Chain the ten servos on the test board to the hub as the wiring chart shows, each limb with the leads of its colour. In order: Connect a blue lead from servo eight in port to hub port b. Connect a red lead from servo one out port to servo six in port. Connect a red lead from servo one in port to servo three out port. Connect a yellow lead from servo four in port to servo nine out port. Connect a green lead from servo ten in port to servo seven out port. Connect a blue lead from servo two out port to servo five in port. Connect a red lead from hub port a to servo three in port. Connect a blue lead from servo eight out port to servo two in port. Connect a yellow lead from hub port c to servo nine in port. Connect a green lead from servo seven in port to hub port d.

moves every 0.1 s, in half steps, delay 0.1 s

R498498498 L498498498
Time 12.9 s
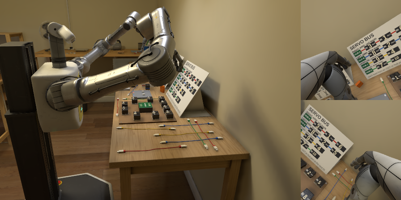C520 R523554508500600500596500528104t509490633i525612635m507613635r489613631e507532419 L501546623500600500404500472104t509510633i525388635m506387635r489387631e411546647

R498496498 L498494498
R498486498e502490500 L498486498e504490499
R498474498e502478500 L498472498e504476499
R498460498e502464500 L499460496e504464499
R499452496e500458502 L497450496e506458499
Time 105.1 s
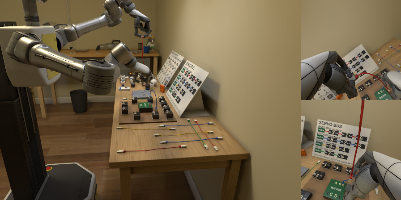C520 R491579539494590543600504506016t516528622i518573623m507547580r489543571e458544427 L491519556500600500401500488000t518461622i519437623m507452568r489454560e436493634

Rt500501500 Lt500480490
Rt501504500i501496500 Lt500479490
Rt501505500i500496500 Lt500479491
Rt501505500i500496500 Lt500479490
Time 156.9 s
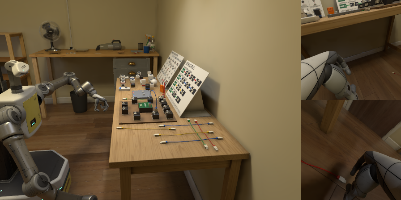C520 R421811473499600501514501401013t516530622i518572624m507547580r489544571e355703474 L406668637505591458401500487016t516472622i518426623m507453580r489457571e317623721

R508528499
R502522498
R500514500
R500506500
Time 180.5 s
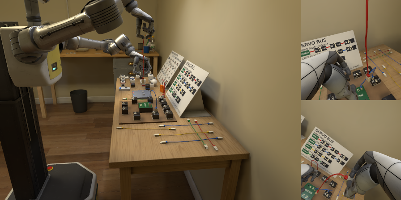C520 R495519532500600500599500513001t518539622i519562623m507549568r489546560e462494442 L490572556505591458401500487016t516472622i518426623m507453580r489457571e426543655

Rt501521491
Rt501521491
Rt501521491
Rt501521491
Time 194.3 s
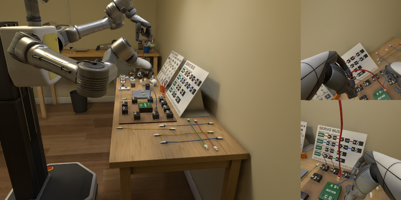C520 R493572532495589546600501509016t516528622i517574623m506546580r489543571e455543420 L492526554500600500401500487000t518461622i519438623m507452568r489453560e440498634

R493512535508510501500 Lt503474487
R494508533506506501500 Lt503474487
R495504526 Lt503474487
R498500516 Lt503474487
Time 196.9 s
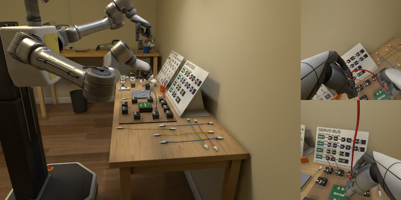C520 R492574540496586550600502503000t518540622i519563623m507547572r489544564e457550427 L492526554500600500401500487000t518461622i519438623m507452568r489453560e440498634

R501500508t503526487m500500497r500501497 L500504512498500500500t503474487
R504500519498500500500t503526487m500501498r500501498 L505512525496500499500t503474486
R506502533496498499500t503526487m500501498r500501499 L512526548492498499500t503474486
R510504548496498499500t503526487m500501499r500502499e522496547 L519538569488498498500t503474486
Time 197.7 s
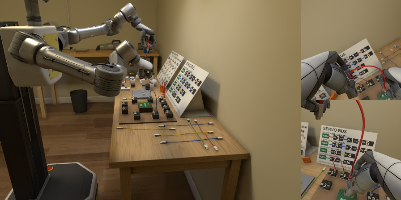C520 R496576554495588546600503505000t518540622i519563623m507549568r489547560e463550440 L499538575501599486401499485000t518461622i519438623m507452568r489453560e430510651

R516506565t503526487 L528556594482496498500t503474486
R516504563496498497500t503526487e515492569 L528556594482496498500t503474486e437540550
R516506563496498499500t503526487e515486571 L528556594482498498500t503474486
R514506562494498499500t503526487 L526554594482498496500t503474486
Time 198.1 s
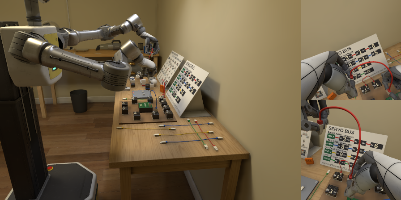C520 R500578568495590543600502507000t518540622i519563623m507549568r489547560e467549455 L505550594503597474401499484000t518461622i519438623m507452568r489453560e417520664

R514510560t503526487 L526556592482496496500t503474486
R513518554496500497500t503526487 L523560584482496496500t503474486
R511538542496500497500t503526487 L520564565486498498500t503474486
R506560529t503526487 L512568544490498499500t503474486
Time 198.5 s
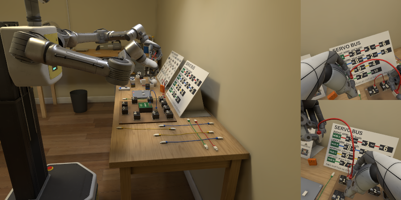C520 R503582580495592540600502508000t518540622i519563623m507549568r489547560e468548469 L511562612505592462402499482000t518461622i519438623m507452568r489453560e406527671

R504582513t503526487i505476485e487542519 L507572521t503474486
R500596502t503526487 L501572506t503474486
R498594498t503526487 L498562500t503474486
R496584497t503526487 L498546498t503474486
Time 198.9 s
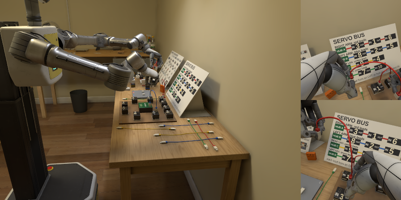C520 R504599584495592539600502508000t518540622i519563623m507549568r489547560e466556473 L512577617506591459402498482000t518461622i519437623m507452568r489453560e404534672

R499564496t503526487 L498524498t503474486
R496548497t503526487 L498510498t503474486
R498530498t503526487e494514503 Lt503474486
R498518498t503526487 Lt503474486
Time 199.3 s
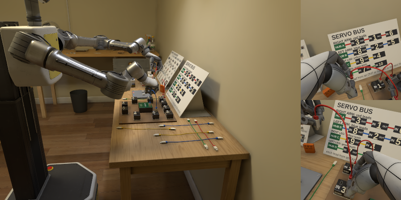C520 R504612584495592539600502508000t518540622i519563623m507549568r489547560e462565474 L512582617506591459402498482000t518461622i519437623m507452568r489453560e403538672

Rt503526487 Lt503474486
Rt503526487 Lt503474486
Rt503526487 Lt503474486
Rt503526487 Lt503474486
Rt503526487 Lt503474486
Rt503526487 Lt503474486
R499498496t503526487i505476486 L499496496t503474486
Rt503526487 Lt503474486
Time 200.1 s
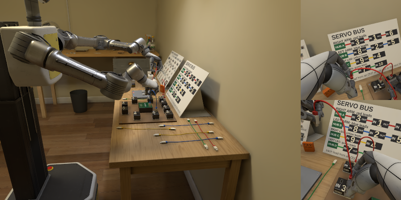C520 R504613584496592539600502508000t518540622i519563623m507549568r489547560e462566474 L512582617506591460402498482000t518461622i519437623m507452568r489453560e403538672

R499498496t503526487 Lt503474486
Rt503526486 Lt503474486
Rt503527486 Lt503474486
Rt503527486 Lt503474486
R499502496t503527486 Lt503474486
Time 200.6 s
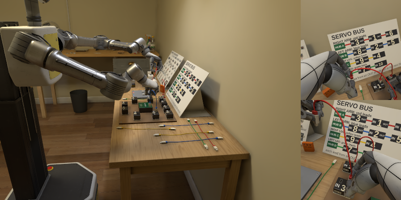C520 R504613583496592539600502508000t518540622i519563623m507549568r489547560e462566473 L513582617506591460402498482000t518461622i519437623m507452568r489453560e403538672

R497512494500504500500t503526486 Lt503474486
R497516494t503526486 Lt503474486
R497516496t503527486 Lt503474486
R496512497t503527486 Lt503474486
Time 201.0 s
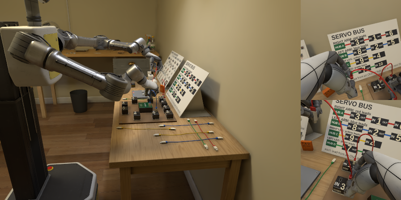C520 R504616583496592539600502506000t518540622i519563623m507549568r489547560e461568473 L513582617506591460402498482000t518461622i519437623m507452568r489453560e403538672

R496512497t503526487 Lt503474486
R498514498t503526487i505476485 Lt503474486
Rt503526487 Lt503474486
R496514497t503526487 Lt503474486
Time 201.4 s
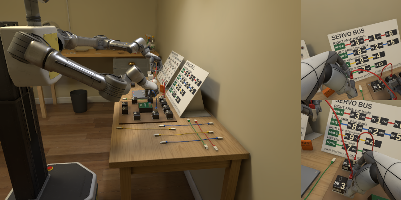C520 R504616583497592540600501506000t518540621i519563623m507549568r489547560e461568473 L512582617506591460402498482000t518461622i519437623m507452568r489453560e403538672

R496514497t503526488 L498498498t503474486
R496516497t503526488 Lt503474486
Rt503526488 Lt503474486
Rt503526488 Lt503474486
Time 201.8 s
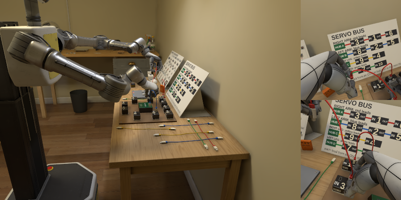C520 R504616583497592540600501506000t518540621i519563623m507549568r489547560e461568473 L512582617506591460402498482000t518461622i519437623m507452568r489453560e403538672

Rt503526488 Lt503474486
Rt503526488 Lt503474486
R494514497t503526488 Lt503474486
Rt503526488 Lt503474486
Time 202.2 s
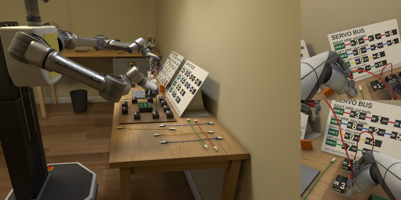C520 R504617583497592540600501506000t518540621i519563623m507549568r489547560e461569473 L512582617506591460402498482000t518461622i519437623m507452568r489453560e403538672

Rt503526488 Lt503474486
Rt503526488 Lt503474486
R496514499t503526488 Lt503474486
R498516500t503526488 Lt503474486
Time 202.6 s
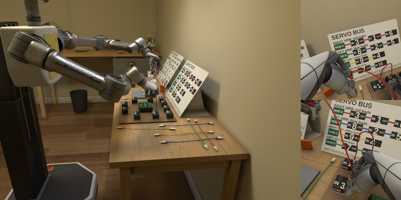C520 R504617583497592540600501506000t518540621i519563623m507549568r489547560e461569473 L512582617506591460402498482000t518461622i519437623m507452568r489453560e403538672

Rt503526487 Lt503474486
R498512498t503526488 Lt503474486
R498514498t503526488 Lt503474486
Rt503526488 Lt503474486
R498516498t503526488 L500500498t503474486
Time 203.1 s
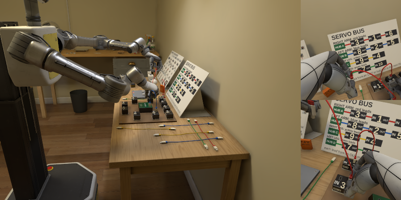C520 R504618583497592540600501506000t518539621i519563623m507549568r489547560e460569474 L512582617506591460402498482000t518461622i519437623m507452568r489453560e403538672

Rt503526488 Lt503474486
R498518498t503526488i505476486 Lt503474486
Rt503526488i505476485 Lt503474486
Rt503526488 Lt503474486
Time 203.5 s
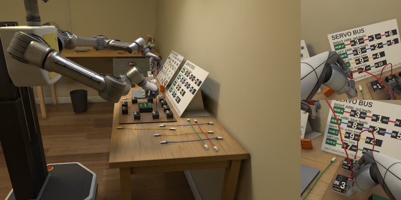C520 R504618583497592540600501506000t518539621i519563623m507549568r489547560e460569474 L512582617506591460402498482000t518461622i519437623m507452568r489453560e404538671

Rt503526488 Lt503474486
Rt503526488 Lt503474486
Rt503526488 Lt503474486
Rt503526488 Lt503474486
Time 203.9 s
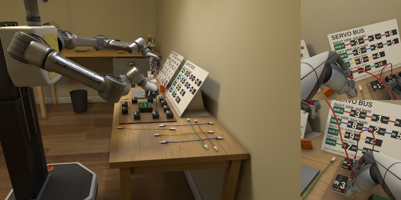C520 R504618583497592540600501506000t518539621i520563623m507549568r489547560e460569474 L512582617506591460402498482000t518461622i519437623m507452568r489453560e404538671

R498510498t503526488 Lt503474486
R498502498t503526488 Lt503474486
R498498498t502521492i503480489 Lt503474486
Rt501515495i502485493 Lt503474486
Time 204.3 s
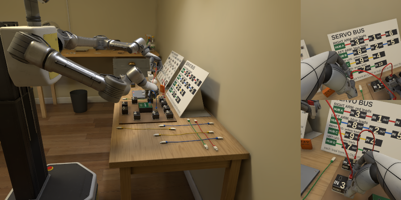C520 R504618583496592539600502506000t518539621i520563623m507549568r489547560e460569474 L512582617506591459402498482000t518461622i519437623m507452568r489453560e404538671

Rt501507498i501493497 Lt503474486
R496498497t500501499i500499500 Lt503474486
R497492492t500500499i501500500 Lt503474486
R500482486 Lt503474486
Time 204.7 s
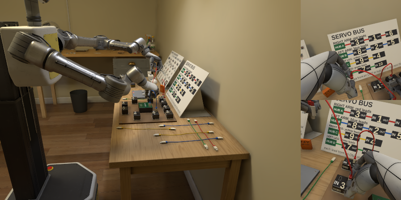C520 R504617582496592539600502506002t518538622i520564624m507549568r489547560e461569473 L512582617506591459402498482000t518461622i519437623m507452568r489453560e403538672

R501468478 L499498492t503474486
R502454470t500499500i500499499 L502498486t503474486
R503438462t499495501i499505500m500499502r500499502e517464466 L510498469t503474486e522506485
R506426456t499493501i498508501m500499506r500499505e519454460 L521500450t503474486e537510477
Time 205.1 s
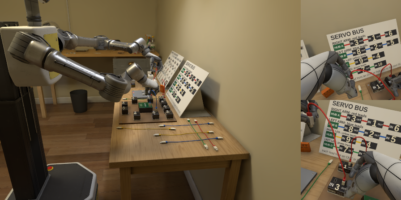C520 R505609577497592540600501506003t517537621i520565623m507548568r489547560e463565467 L513582614506591459402498482000t518461622i519437623m507452568r489453560e405539670

R506414450t499494501m500500506r500499506e518448456 L529502431t503474486
R507406444t499496500i499503500m500500507r500499506e516444452 L535504418t503474486
R506408440m500500506r500499505e513444449 L533514418t503474486
R506414436m500499505r500498504e509446447 L527532429500498498500t503474486
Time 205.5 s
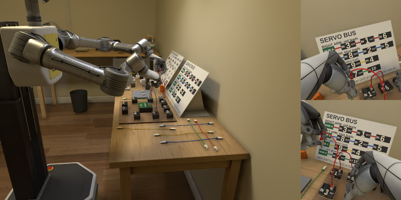C520 R506593568497592540600501506012t516531622i518571624m507548576r489545567e465557460 L520583601506591459402498482000t518461622i519437623m507452568r489453560e413541665

R507428432m500500502 L518558452t503474486
R507442430m500500501r500499502 L510582473t503474486
R506456436m500500501 L502592488t503474486
R505470448 L499590496t503474486
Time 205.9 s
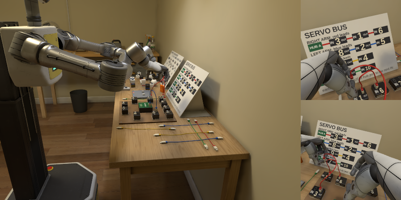C520 R508580554497592540600501506013t516530622i518571623m507547579r489543571e466547447 L523596593506591460402498481000t518461622i519437623m507452568r489453560e420550658

R502482466 L498576498t503474486
R503490480 L498560498t503474486
R499494492 L498540500t503474486
L498524500t503474486
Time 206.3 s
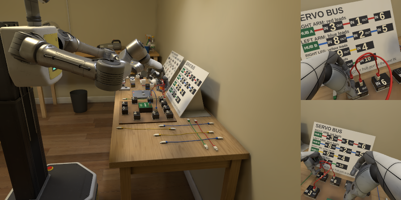C520 R509577548496592539600502506013t516530622i518571623m507547580r489543572e464545440 L523611592506591459402498481000t518461622i519437623m507452568r489453560e419560655

L498512500t503474486
Lt503474486
Lt503474486
Lt503474486
Lt503474486
L496500501500498500500t503474486
L492508503500494500500t503474486
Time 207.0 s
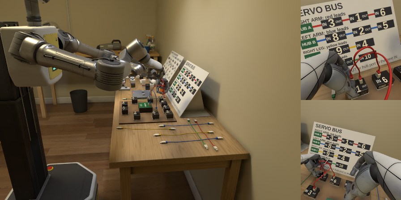C520 R509576548496592539600502506013t516530622i518571623m507547580r489543572e464544440 L523614592507591459402499481000t518461622i519437623m507452568r489453560e418562654

L492512503t503474486
L494514501t503474486
L498514500t503474486
L498516498t503474486
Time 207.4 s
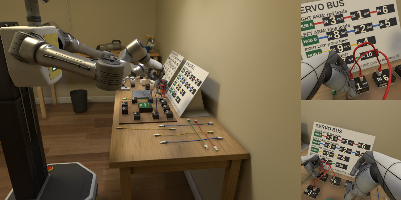C520 R509576548496592539600502506013t516530622i518571623m507547580r489543572e464544440 L523616593508591459402499478000t518461622i519437623m507452568r489453560e417564654

L496516497t503474486
L496518497t503474487i505523487
L496518497t503474487
L496518497t502474487
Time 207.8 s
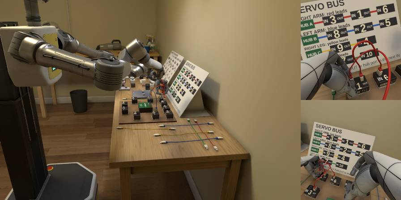C520 R509576548496592539600502506013t516530622i518571623m507547580r489543572e464545440 L523617593508591459402499478000t518461621i519437623m507452568r489453560e417565654

L496520497t502474487
Lt502474487
Lt502475488
L495516495t502475488
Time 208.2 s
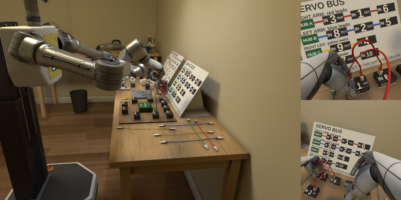C520 R509576548496592539600502506013t516530622i518571623m507547580r489543572e464545440 L523617593508591460402499478000t518461621i519437623m507452568r489453560e417565653

L495516495t502475488
Lt502475487i505524486
Lt502475488
L496512497t502475488
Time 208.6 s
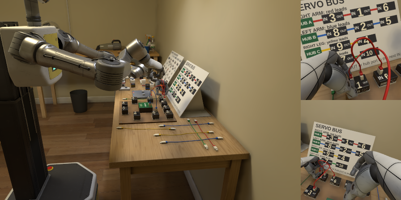C520 R509577548496592539600502506013t516530622i518571623m507547580r489543572e464545440 L523618593508591460402499478000t518460621i519437623m507452568r489453560e417566653

Lt502475488
Lt502475488
R501500494500504500500 L496508497t502475488
R500500488498508502500 L496502497t502476489i504523487
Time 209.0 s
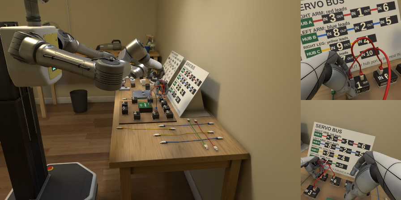C520 R509576548496592539600502506013t516530622i518571623m507547580r489543572e464545440 L523618593508591460402499478000t518460621i519437623m507452568r489453560e417566653

R497502475496514503500 Lt501488496i502512495
R493502463494522503500e499490492 Lt500500499i500501500
R492502451493530505500 L494500497t500501500i499500500
R493502443491534507500 Lt500499500
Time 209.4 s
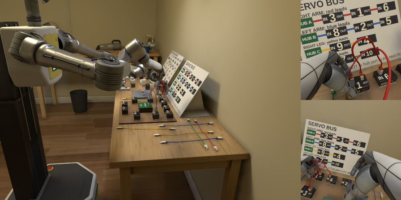C520 R509577543498593537600503496013t516530622i518571623m507547580r489543572e464544439 L523618593508591460402499478000t518461621i519437624m507452568r489453560e417566653

R492506438489538509500 L496494501t500499500i500501499
R492504436489538507500 L495486507t500500499
R492504436489538507500 L496472518t499504500i500498499
R492504436489540507500e500492498 L495458526t499509500i500494499m500501504r500502504
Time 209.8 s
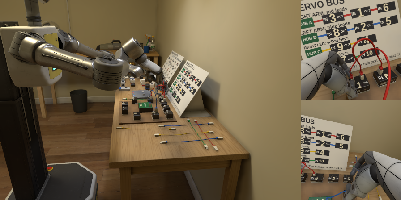C520 R508578531503595532595507471013t516530622i518571623m507547580r489543572e463543436 L523617594508591460402498478002t518461621i519434624m507452568r489453560e416565654

R492506438489540509500e501488496 L494444531t499507501i499493500m500501506r500501505
R492506438489538509500e503468494 L493434537i499496500m500500506r500501506
R492506436489538509500e505446493 L492420543m499500507r500501506
R494504437487538506500e505438493 L492410549t500501501m499500506
